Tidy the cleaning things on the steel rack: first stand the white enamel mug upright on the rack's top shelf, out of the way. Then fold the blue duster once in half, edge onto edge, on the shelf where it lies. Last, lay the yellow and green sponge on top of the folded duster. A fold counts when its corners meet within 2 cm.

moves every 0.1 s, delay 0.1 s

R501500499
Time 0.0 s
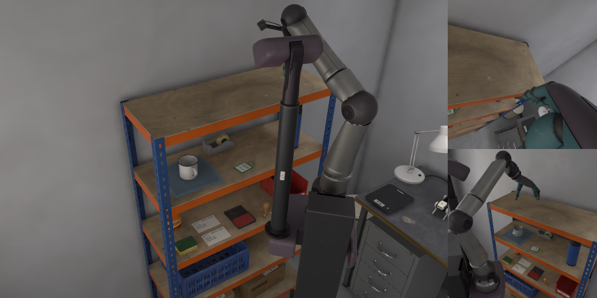C533 R558634595500600500521500598096t515488623i521606624m504606625r487607622l472604602e599629507

R501501499
R501505499e500505500
R502510499e500511500
R502516499e500518500
R502522499e500523500
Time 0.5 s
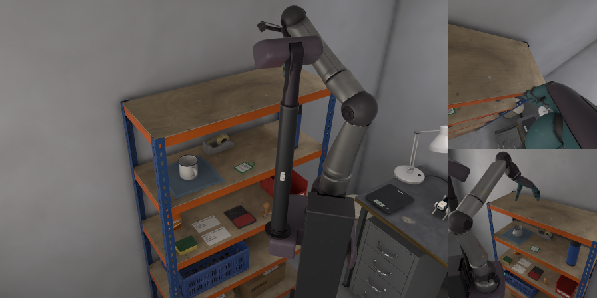C533 R558636595500600500521500598096t515488623i521606624m504606625r487607622l472604602e599631506

R501528500e500526499
R501533500e501528497
R501532499e501528498
R502529499e501528499
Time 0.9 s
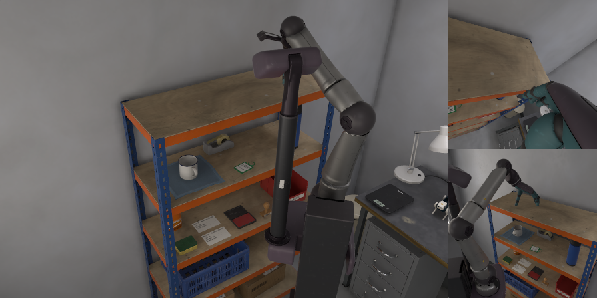C533 R558644595500600500521500598096t515488623i521606624m504606625r487607622l472604602e599639506

R502526499e500528500
R502526499e500528500
R501528500e500528500
R501528500e500528500
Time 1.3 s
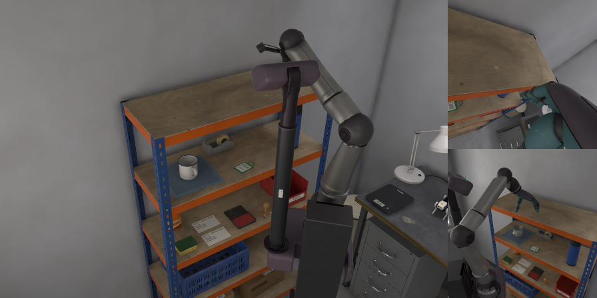C533 R558654595500600500521500598096t515488623i521606624m504606625r487607622l472604602e599648506

R501527499e500528500
R501527499e500528500
R501528499e500528500
R501528499e500528499
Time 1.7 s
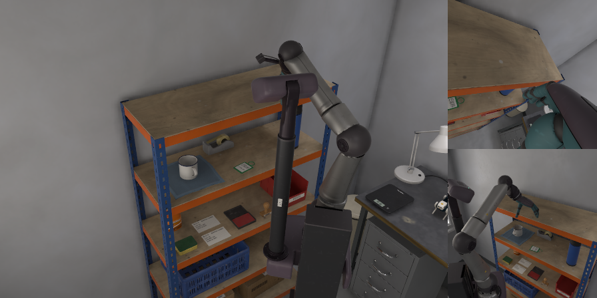C533 R558663595500600500521500598096t515488623i521606624m504606625r487607622l472604602e599657506

R502527499e500527500
R502526499e500527500
R502526500e500527500
R501526500e500527501
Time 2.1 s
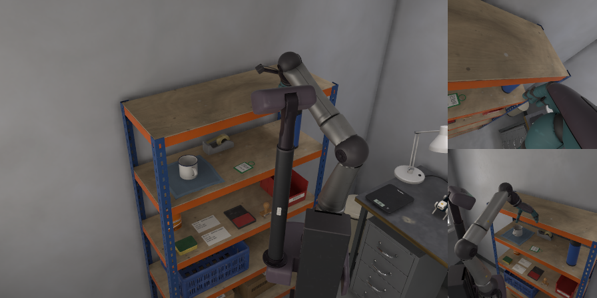C533 R558673595500600500521500598096t515488623i521606624m504606625r487607622l472604602e599666506

R501526500e500527501
R501526499e500527500
R501526499e500527500
R501527499e500527500
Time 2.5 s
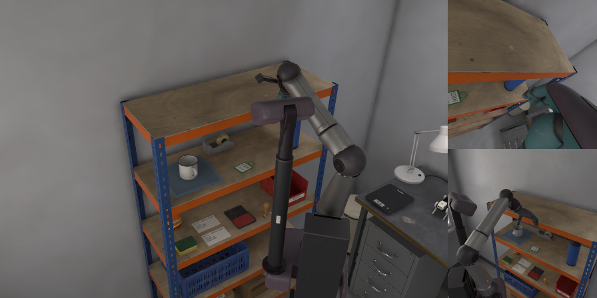C533 R558681595500600500521500598096t515488623i521606624m504606625r487607622l472604602e599675506

R501526499e500527501
R502522500e499527502
R502516500e498522503
R501510500e499514502
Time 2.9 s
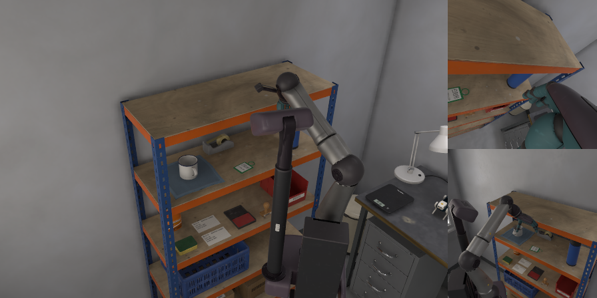C533 R558690595500600500521500598096t515488623i521606624m504606625r487607622l472604602e599684506

R501505499e500507501
hold
hold
hold
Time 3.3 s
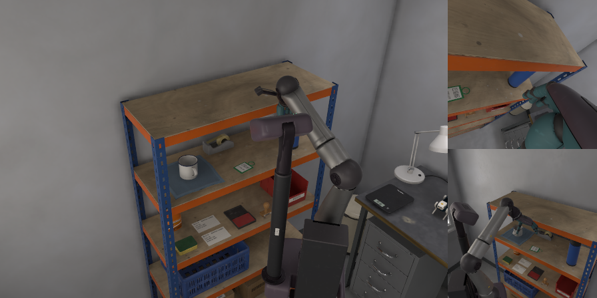C533 R558692595500600500521500598096t515488623i521606624m504606625r487607622l472604602e599688507

hold
Rt500496499i500505498m500502499r500501500
Rt498488494i500514493m500509495r500506497l500502498
Rt501481488i500517489m500516490r500514492l499509494
Rt503481486i500520485m500516488r500516489l499513490
Rt500486489m500515488r500517487l497519483
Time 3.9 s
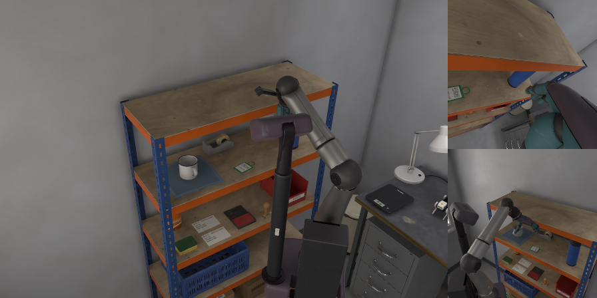C533 R558692595500600500521500598096t515474615i521619618m504617619r487616617l472608600e599688507

Rt500493494i500508492m500510492l498514486
Rt497497497r500507493
Rm500503498r500503497l500503496
R500501499500500501500t500504504i500492507m500493507r500495504l502495505
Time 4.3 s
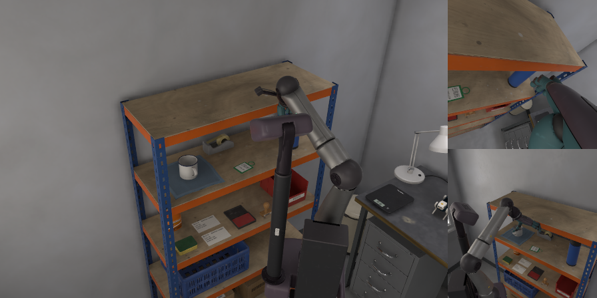C533 R558692595500600500521500598096t515464607i521629607m504630609r487629605l469624585e599688507

R494506496502502503500t501511509i500489509m500489509r500490509
R485513492503503506500t501508506i500497502m500498501r500494505
R474524486506505510500t501501501i500495504m500494504r500496503l500497502
R466531482507507513500t501500500m500497502r500497502
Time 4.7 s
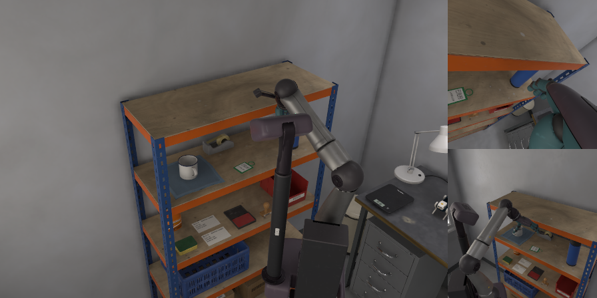C533 R555695594496600502523499597096t515472614i521622613m504623614r487622612l472616593e600688505

R466531481508507513500t500501500
R470527484507507511500t500503501e513505485
R475523487506506510500t499503502i500499500e520503499
R477521488505505509500t500502501e528501513
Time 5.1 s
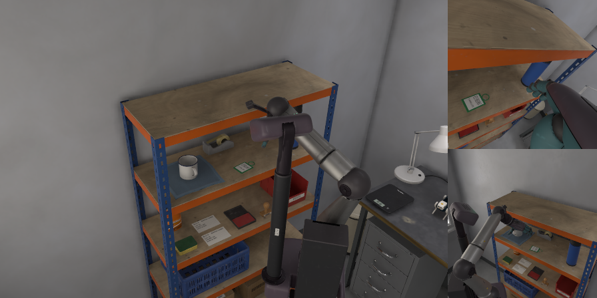C533 R543705589483598511531495595096t515473614i521619617m504619618r487619614l472613596e604690498

R478520489504504509500e531501524
R479520489504504509500t500501501e530500531
R478520489504504508500t500506503i500495502m500497501e524500531
R478520489505504508500t500500501i500501500m501500500e515500523
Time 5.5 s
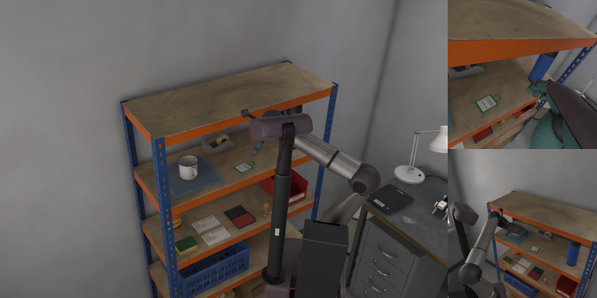C533 R536711585474595517537494593096t515475615i521618616m504619618r487619614l472613596e613690504

R473524486506505510500i500501500m500501500
R466531482508507513500
R457538478509509516500t500499499m500501500
R452543477510510517500
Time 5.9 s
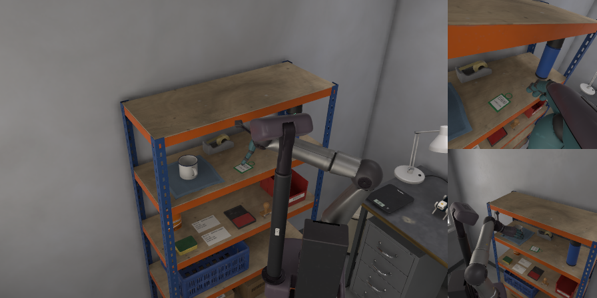C533 R526720581464590526544492590096t515475616i521618617m504619618r487619614l472613596e616690510

R450544483510509517500
R449544493510508517500
R449542507510506516500
R450538521509504514500
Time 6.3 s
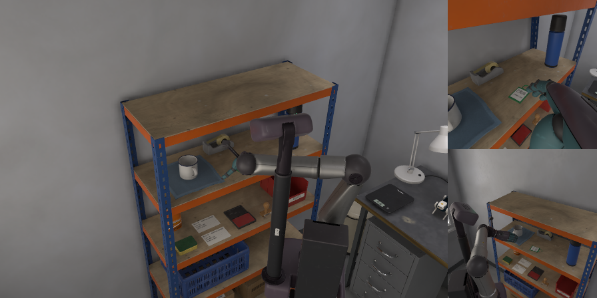C533 R508734576452578540554491583096t515475616i521618617m504619618r487619614l472613596e608688513

R452534533508502511500
R456530541508500509500
R460526544507499507500
R466522543507499506500
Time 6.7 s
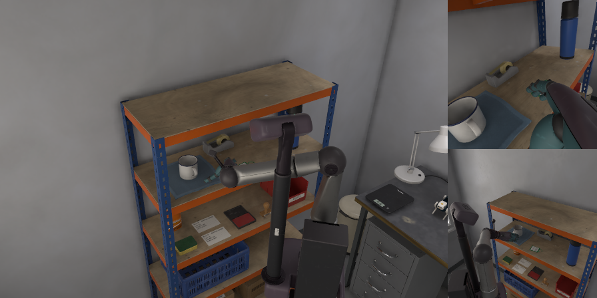C533 R492745587444567548557490581096t515475616i521618617m504619618r487619614l472613596e590686522

R473517535506499505500
R482511525
R490506515
hold
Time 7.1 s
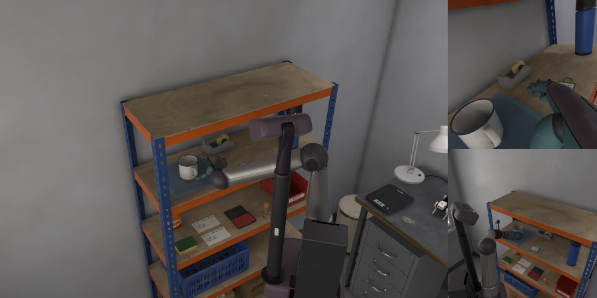C533 R482751598440562551557488581096t515475616i521618617m504619618r487619614l472613596e578688529

hold
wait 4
R502499499
R502498499
hold
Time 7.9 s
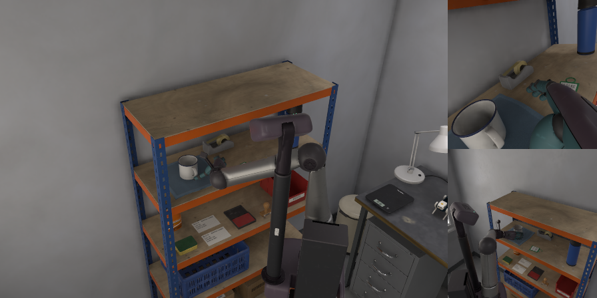C533 R481751599440561551557488581096t515475616i521618617m504619618r487619614l472613596e576688531

hold
hold
R494502505
R487505511e482505506
R477508519
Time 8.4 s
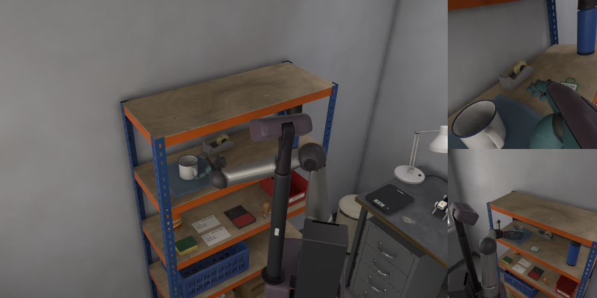C533 R481751599440561551557488581096t515475616i521618617m504619618r487619614l472613596e576688531

R471510522
R470510524
R471509523
R473507522
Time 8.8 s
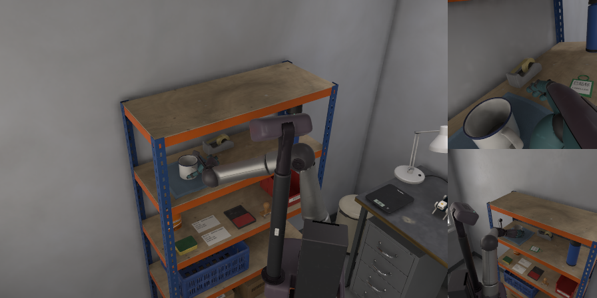C533 R472754606440562551557488581096t515475616i521618617m504619618r487619614l472613596e566691535

R475506519
R480504515
R485503511
hold
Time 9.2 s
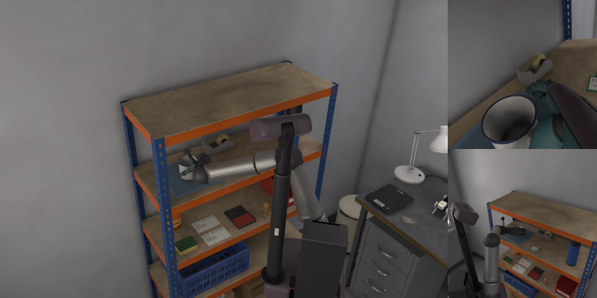C533 R463756613440562551557488581096t515475616i521618617m504619618r487619614l472613596e558696540

R497500502
hold
hold
Rt500502501i500493504m500493504r500495504l500492506
Rt500512507i500487508m500487508r500488507l500483511
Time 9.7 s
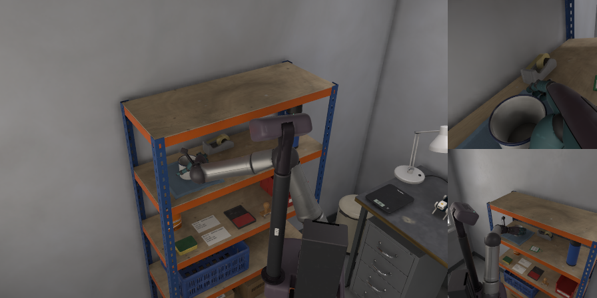C533 R461757614440561551557488581096t515475616i521618617m504619618r487619614l472613596e556697541

Ri500487507m500487507r500488507
Rt500510506i500487505m500487504r500487504
Rt500508503i500488502m500487501r500489502l500490504
Rt500512502m500488500r500487501l500489503
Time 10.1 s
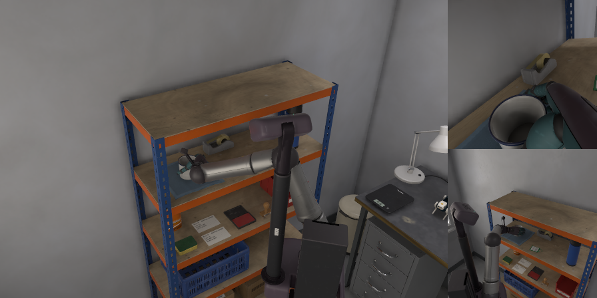C533 R461757614440561551557488581096t515486622i521605624m504606625r487607621l472597606e556697541

Ri500487500m500488500r500487500l500490502
Rt500512500i500487500m500488500r500488500l500493501
Rt500509500i500498500m500488500r500489500
Rt500505501i500500501m500501500r500496500l500503500
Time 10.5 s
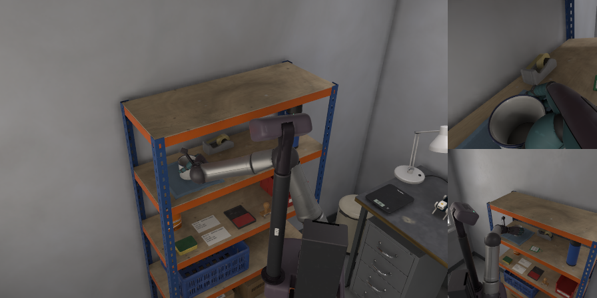C533 R461757614440561551557488581078t515497624i521590625m504590625r488591622l472585609e556697541

Rt500511502i500497501m500501500
Rt500518502i500490501m500500499r500499500
Rt500519501m500497499
Rt500519501i500490500m500496500
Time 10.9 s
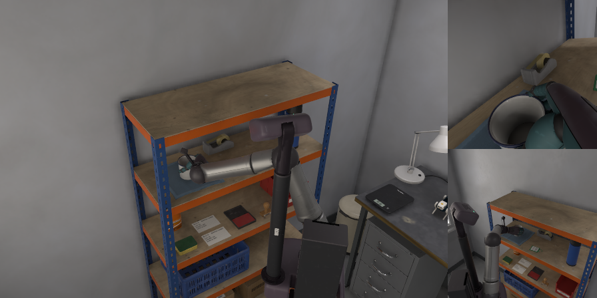C533 R461757614440561551557488581077t515499625i521591626m504590625r487587622l472588609e556697541

Ri500491500r500497500
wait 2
Re499502506
Re502503514
Re504504522
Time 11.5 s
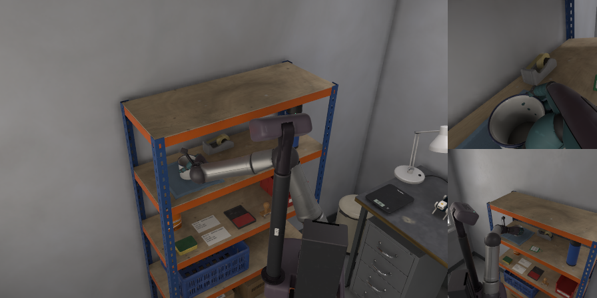C533 R461757614440561551557488581076t515499625i521590625m504590625r487587622l472588609e556697541

Re506506526
Re506507528
Re506509530
Re506510531
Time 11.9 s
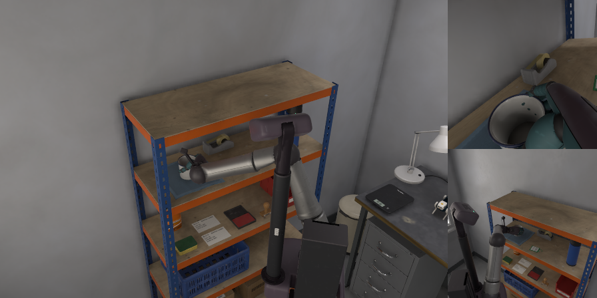C533 R461757614440561551557488581076t515499625i521590625m504590625r487587622l472588609e558698549

Re506512532
Re506515533
Re505517534
Re505519534
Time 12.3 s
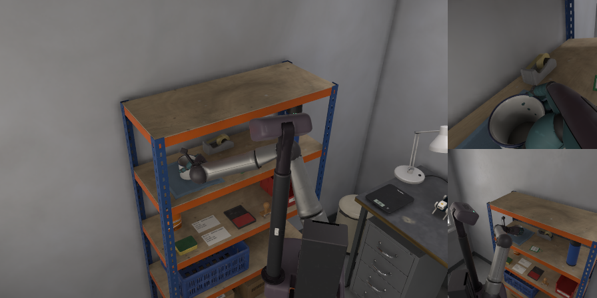C533 R461757614440562551557488581076t515499625i521590625m504590625r487587622l472588609e561701559

Re504521535
Re503524535
Re502527536
R503497497e503524530
